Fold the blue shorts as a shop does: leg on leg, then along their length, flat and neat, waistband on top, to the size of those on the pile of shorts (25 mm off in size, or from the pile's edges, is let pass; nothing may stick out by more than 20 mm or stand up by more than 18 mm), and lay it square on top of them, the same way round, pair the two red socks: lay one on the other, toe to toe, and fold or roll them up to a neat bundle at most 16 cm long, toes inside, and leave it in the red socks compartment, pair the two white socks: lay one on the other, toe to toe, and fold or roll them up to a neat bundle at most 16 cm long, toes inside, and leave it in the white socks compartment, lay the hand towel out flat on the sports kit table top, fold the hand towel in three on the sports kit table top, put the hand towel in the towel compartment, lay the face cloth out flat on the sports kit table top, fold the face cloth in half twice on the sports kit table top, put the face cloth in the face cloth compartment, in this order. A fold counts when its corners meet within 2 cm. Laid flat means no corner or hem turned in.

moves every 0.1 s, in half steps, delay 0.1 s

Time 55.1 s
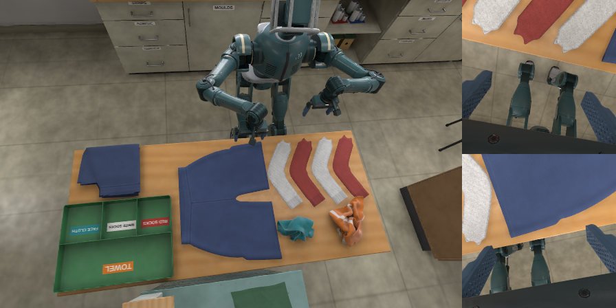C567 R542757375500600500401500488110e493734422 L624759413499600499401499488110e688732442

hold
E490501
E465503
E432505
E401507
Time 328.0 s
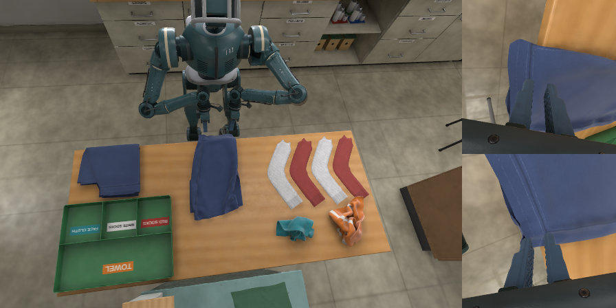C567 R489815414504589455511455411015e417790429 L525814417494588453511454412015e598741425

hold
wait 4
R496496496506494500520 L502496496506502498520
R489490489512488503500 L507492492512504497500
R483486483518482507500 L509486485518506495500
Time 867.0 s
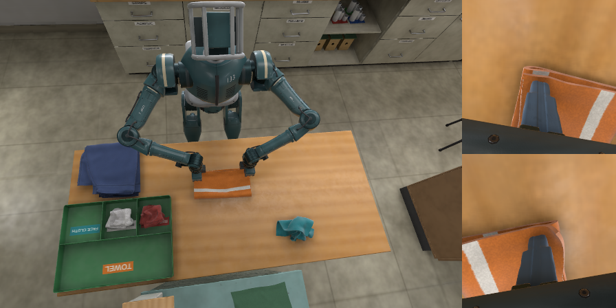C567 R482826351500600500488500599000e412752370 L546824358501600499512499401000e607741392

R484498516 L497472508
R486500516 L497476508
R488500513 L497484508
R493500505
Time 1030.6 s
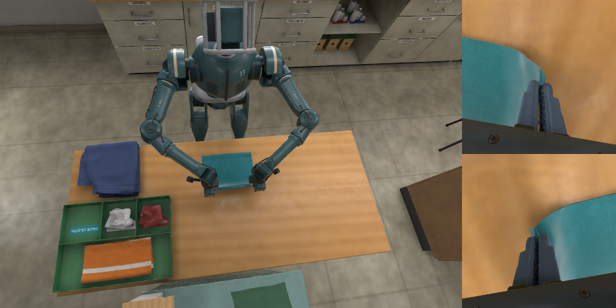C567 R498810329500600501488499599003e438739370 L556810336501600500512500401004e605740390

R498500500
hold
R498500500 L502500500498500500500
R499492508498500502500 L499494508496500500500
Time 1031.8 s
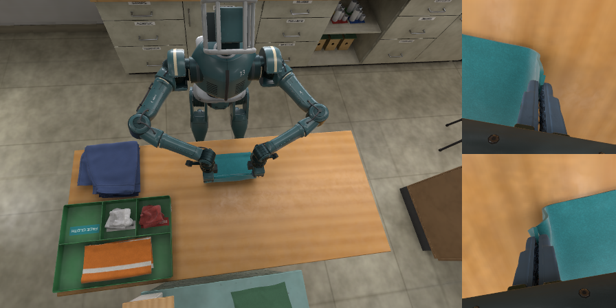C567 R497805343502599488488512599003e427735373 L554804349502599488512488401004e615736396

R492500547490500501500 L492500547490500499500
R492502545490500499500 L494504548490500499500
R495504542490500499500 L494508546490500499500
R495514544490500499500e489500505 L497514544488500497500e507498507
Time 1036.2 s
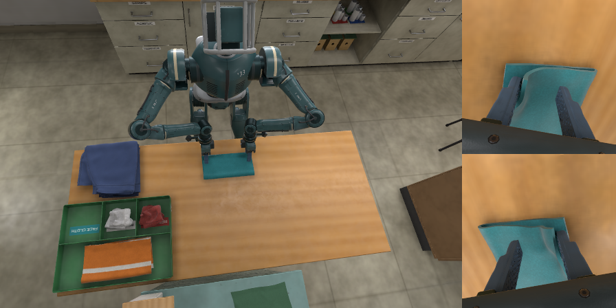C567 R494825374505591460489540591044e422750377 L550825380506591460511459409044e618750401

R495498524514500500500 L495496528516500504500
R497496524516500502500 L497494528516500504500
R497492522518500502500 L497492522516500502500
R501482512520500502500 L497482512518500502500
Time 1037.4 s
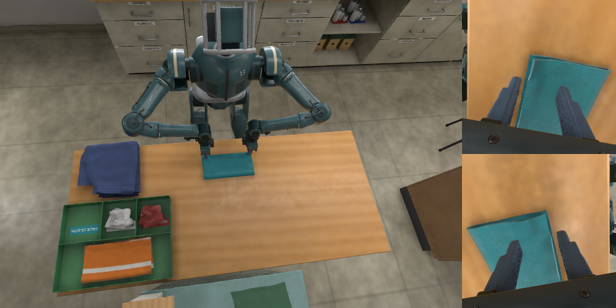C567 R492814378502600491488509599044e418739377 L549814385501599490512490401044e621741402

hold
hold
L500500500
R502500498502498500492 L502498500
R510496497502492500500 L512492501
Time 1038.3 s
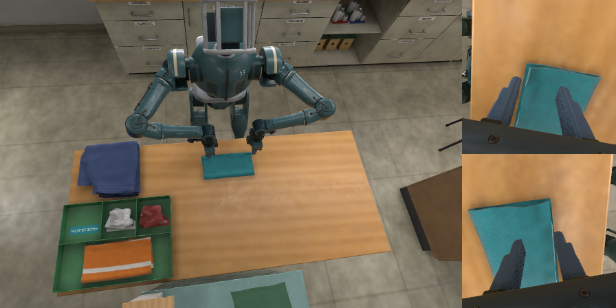C567 R498811377501600495475505597036e423737375 L556809385501600492512492401044e625738406

R545488493502468500500 L551474510
R543490493502470500500 L551476508
R541492493502470502500 L552478506
R541494493504468502500 L551480508
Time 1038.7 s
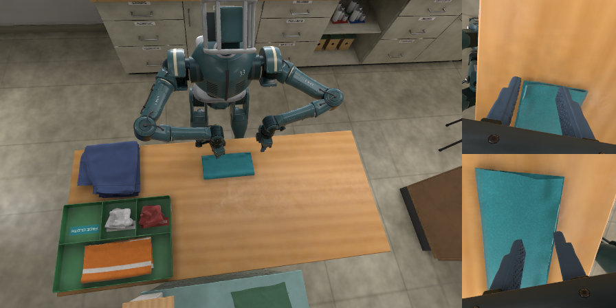C567 R507808376502600497454503589036e432736371 L567804387501600492512492401044e634734417

R543494491504468500500 L553480511
R545496493502470500500e546490489 L553480511
R545498495502470502500e547492492 L553482509e525492563
R541498497502470502500 L553482509500502498500
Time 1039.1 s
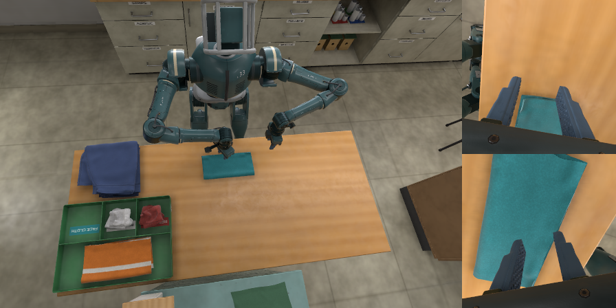C567 R516807375501600499435501576036e441735369 L578800389501600492512492401044e641733430

R538500499504470502500 L553484509502506498500
R541502497502470504500 L555488511502510500500
R545502495502468504500 L557488511502512500500
R545506495501470506500 L559488513502512498500
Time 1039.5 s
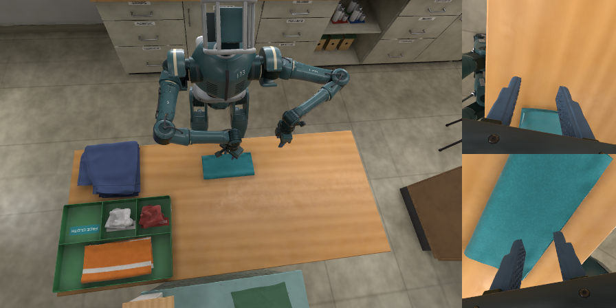C567 R525807374498600501419498559036e451735368 L590797391500600493507493400044e645732443

R543508495501470506500 L557486513502512498500
R543510497501470506500 L555486513502512498500
R545510497502470504500 L553486512504512498500
R545512497502470504500 L553486514504512500500
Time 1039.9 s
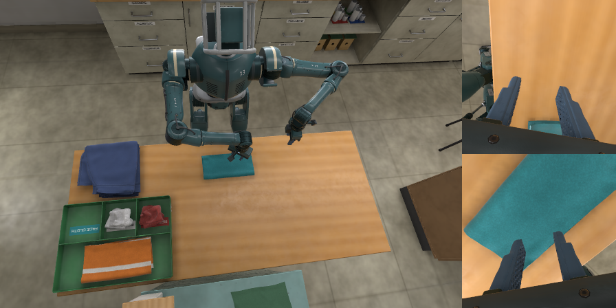C567 R534809373493600501408493539036e463736368 L602794394501600494497494400044e646733456

R543514495501470506500 L555486515502510500500
R545518497501470506500 L557486515502512498500
R544518499501470506500 L555488513502512498500
R542518501502470504500 L555492511502512498500
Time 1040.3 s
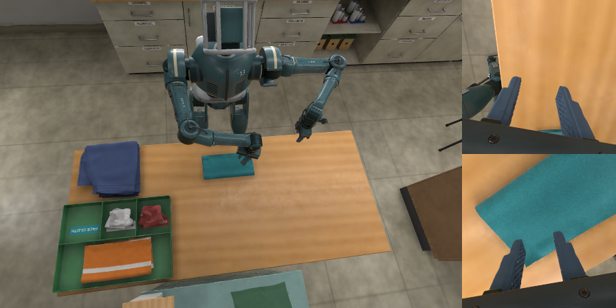C567 R544812373488599501402488518036e475739371 L613791397500600496488497401044e646734466

R540516501502470504500 L557494511502512500500
R536516500502472504500 L553496512504510500500
R532518500502476504500 L547496512504508498500
R526516501502482504500 L539498509502508498500
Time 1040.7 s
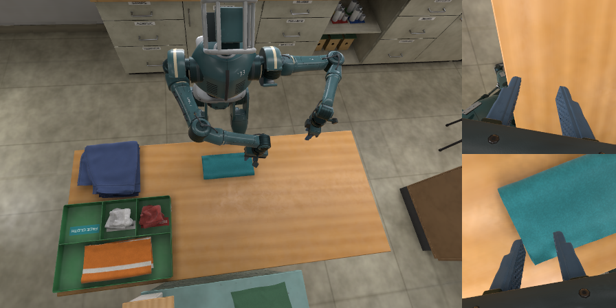C567 R552816373484599500401484497036e486742375 L624789399500600498481498402044e645735472

R522512501500486502500 L532500506500506500500
R512506501500492500500 L518500504
hold
R500502498500500500500 L500500500
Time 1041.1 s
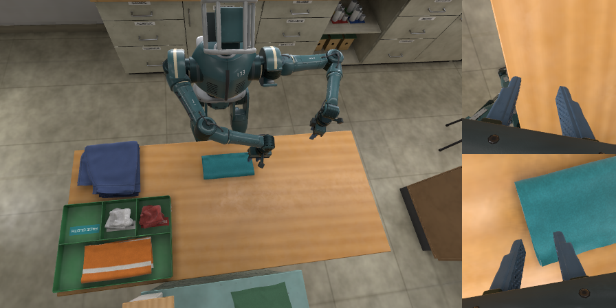C567 R555818373483599499402483488036e492744378 L630789400500600499477499403044e645735475

R500500498
R500500500
hold
R498508500
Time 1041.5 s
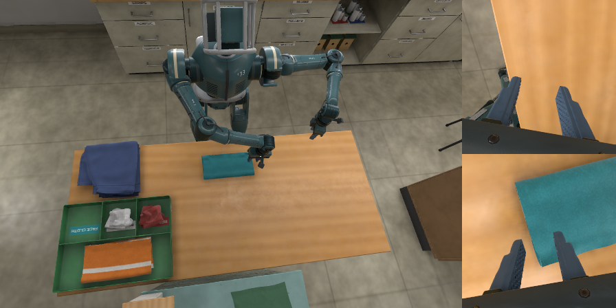C567 R555818373483599499402483488036e492744378 L630789400500600499477499403044e645735475

R498518498
R498526498
R498530500
R500532502
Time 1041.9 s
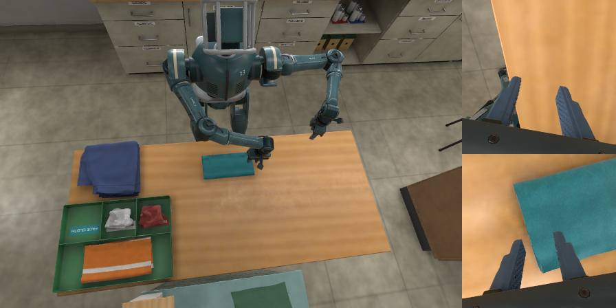C567 R555822373483599499402483488036e493745378 L630789400500600499477499403044e645735475

R500530502
R500522502
R500516502
hold
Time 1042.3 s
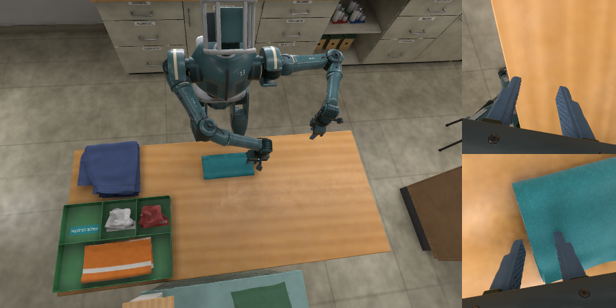C567 R555828373483599499402483488036e493749380 L630789400500600499477499403044e645735475

hold
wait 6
R500502500
R500506500
R500506500
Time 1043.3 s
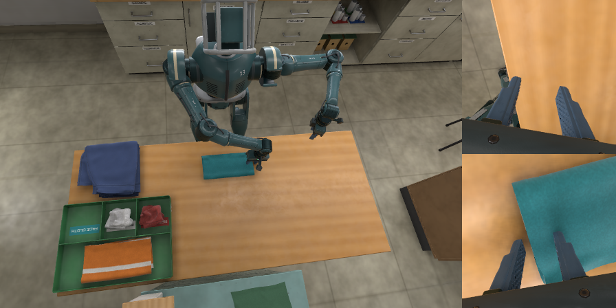C567 R555828373483599499402483488036e493749380 L630789400500600499477499403044e645735475

R500506500
R500506500
R500506500
R500508500
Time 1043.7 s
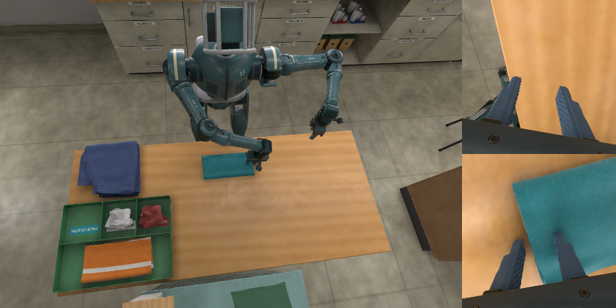C567 R555830373483599499402483488036e494750380 L630789400500600499477499403044e645735475

hold
hold
R498506500500500500465
R494506499
R488506499500500502500
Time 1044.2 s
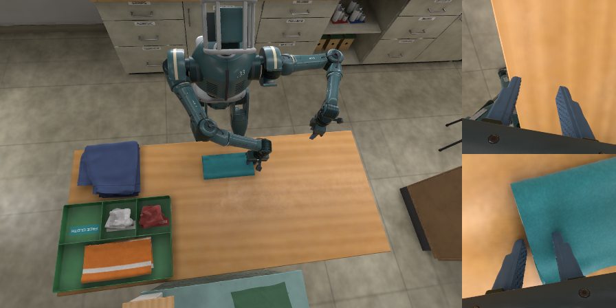C567 R555830373484599499402483488032e493750380 L630789400500600499477499403044e645735475

R486504498
R488506501
R490506501
R490506499
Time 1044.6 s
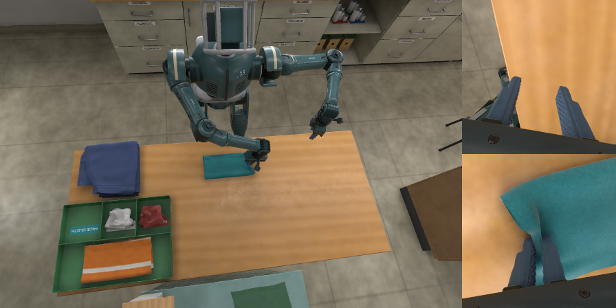C567 R552830373483598498402482488009e492750379 L630789400500600499477499403044e645735475

hold
hold
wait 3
R496494500500500502500
R492486499499500506500
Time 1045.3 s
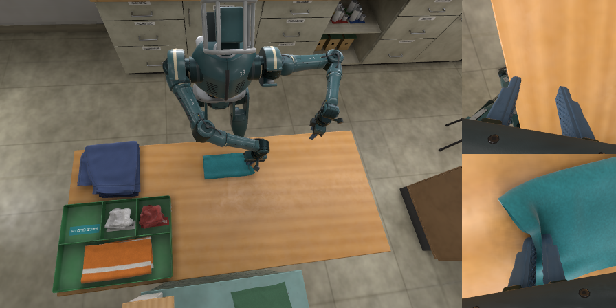C567 R552830373483598498402483488009e491750378 L630789400500600499477499403044e645735475

R490476497499502508500
R488470497499502508500
R486466498499500506500
R484468498500500504500
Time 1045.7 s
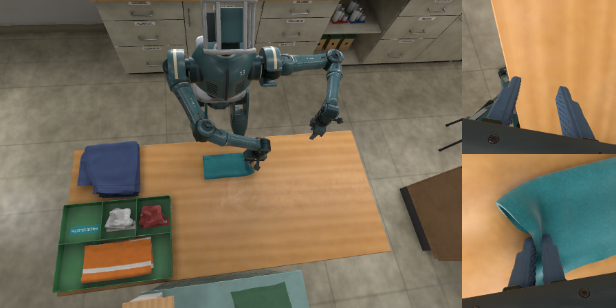C567 R550825373478598498403478489009e491747378 L630789400500600499477499403044e645735475

R480468498502500504500
R478468497
R476472497500500498500
R474474497501500492500
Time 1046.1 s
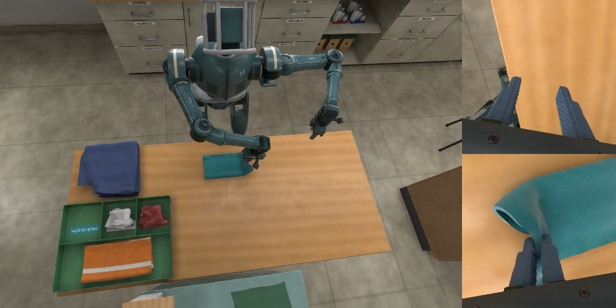C567 R546818372475597498404475488008e487742375 L630789400500600499477499403044e645735475

R470476496501500490500
R468476496501500492500
R466480496501502492500
R466482496501502490500
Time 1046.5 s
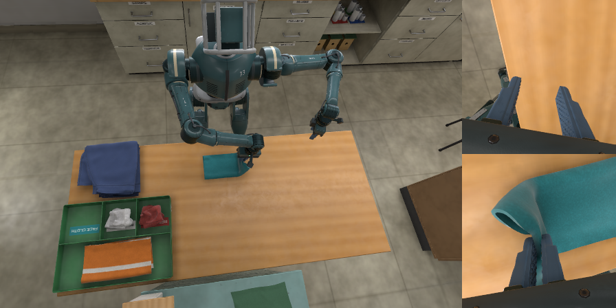C567 R540813371481598498403481488008e478738371 L630789400500600499477499403044e645735475

R466484498501500488500
R468484498504500486500
R468486496504500484500
R466490496502500484500
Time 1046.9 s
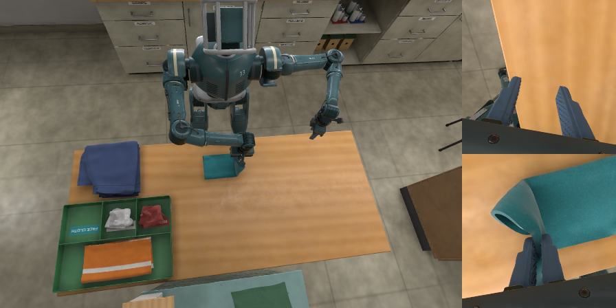C567 R533809371490599499401490488008e465736368 L630789400500600499477499403044e645735475

R464492496502500482500
R464494498502500482500
R464500496502500482500
R464502496502500484500
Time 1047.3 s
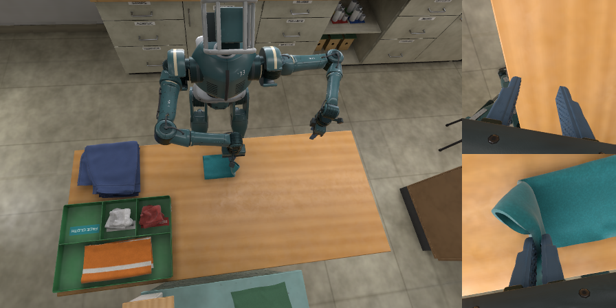C567 R525807370502600501401502488008e450736368 L630789400500600499477499403044e645735475

R464504496504500482500
R464506496502500482500
R463510493502500482500
R463514493502500482500
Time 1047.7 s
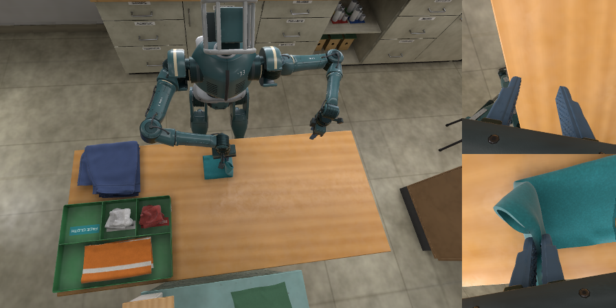C567 R518808369515599502402515488008e436738370 L630789400500600499477499403044e645735475

R464516496502500484500
R466516496502500484500
R468518496502500484500
R470524496502502486500
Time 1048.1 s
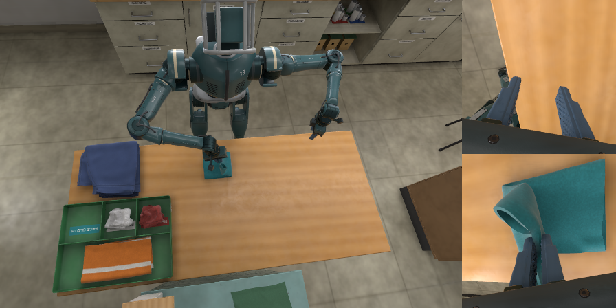C567 R510811368527596503404527488008e422741375 L630789400500600499477499403044e645735475

R474524497501502488500
R480522498501500488500
R484518498501500490500
R488514499501500492500
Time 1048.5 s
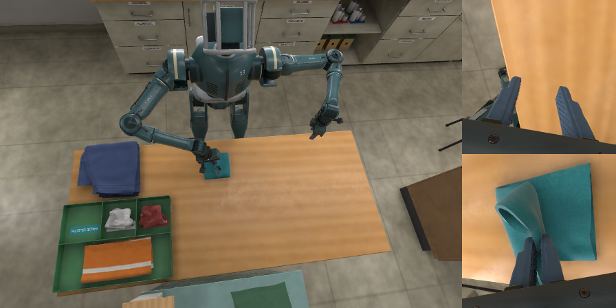C567 R505816368536593504407536489008e414745381 L630789400500600499477499403044e645735475

hold
R498502500
hold
hold
hold
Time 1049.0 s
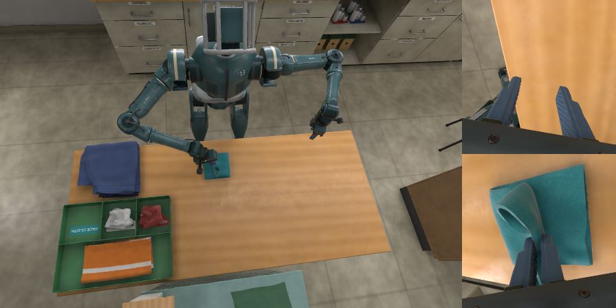C567 R503817367539592505409539489008e411746382 L630789400500600499477499403044e645735475

R496502498
R492506497500500498500
R490510497500500496500
R490512497500500496500
R490514497500498496500
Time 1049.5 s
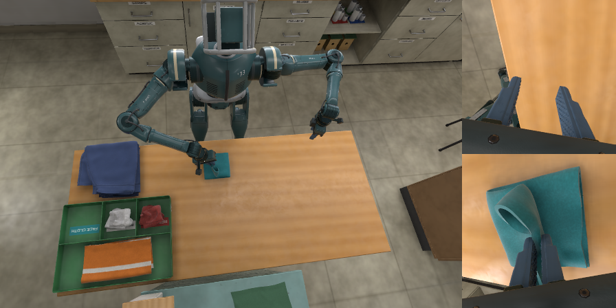C567 R502818367540592505409540489008e410747383 L630789400500600499477499403044e645735475

R490516499500500496500
R492516499500500496500
R494516497500500496500
R496514498
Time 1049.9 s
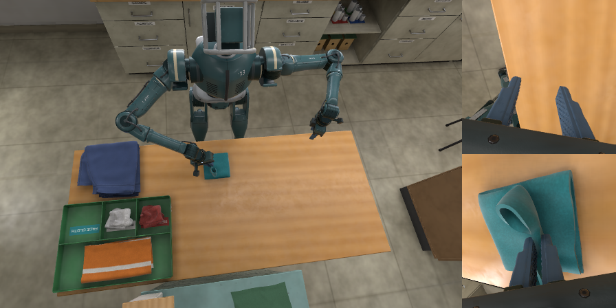C567 R500821366542590505410543489008e408749385 L630789400500600499477499403044e645735475

R498510498
hold
hold
hold
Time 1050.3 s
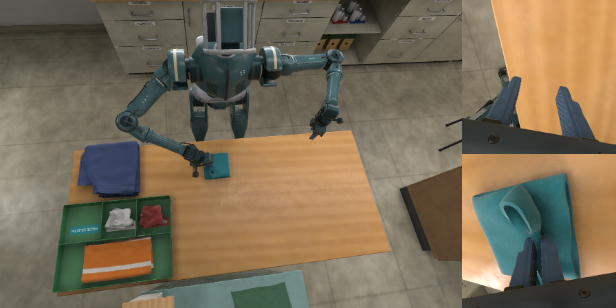C567 R499824366543590505411544489008e408750386 L630789400500600499477499403044e645735475

R500500500500500500536
hold
R498500502
R496500502
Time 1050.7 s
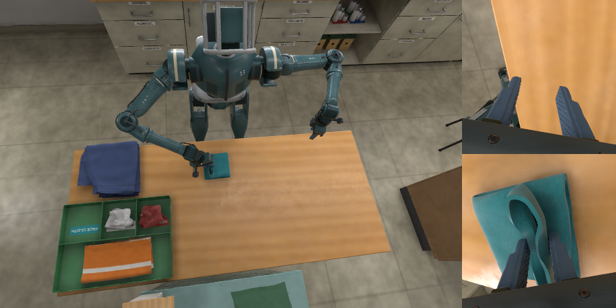C567 R499824366543590505411544489029e408750386 L630789400500600499477499403044e645735475

R494500501500500502500
R496500502
R496500502
R498502502
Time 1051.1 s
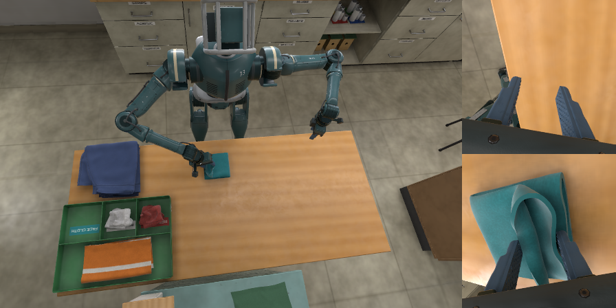C567 R498824366543590505410543489044e408749386 L630789400500600499477499403044e645735475

hold
hold
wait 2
R500500502501500508520
R500500502500500516500
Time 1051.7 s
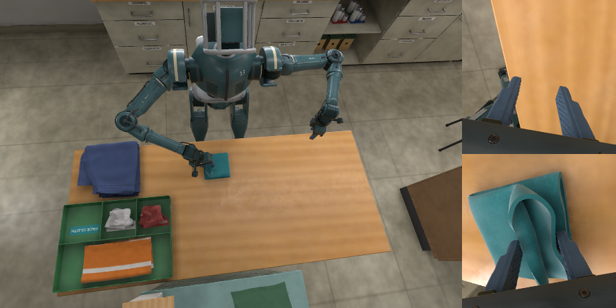C567 R498824366543590505410543489044e407749386 L630789400500600499477499403044e645735475

R500500500497500522500
R500502500497500526500e538482470
R500502500496500530500
R500502498496500530500
